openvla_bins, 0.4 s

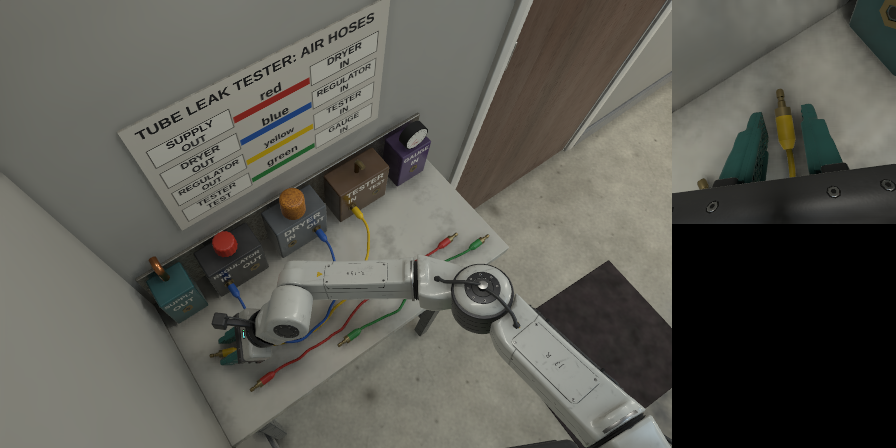R -222 260 1010, -63 45 63, -19 -88 44, 33. Camera 1041, -1 -45 -90

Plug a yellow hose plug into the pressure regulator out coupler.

128 129 129 128 128 127 91
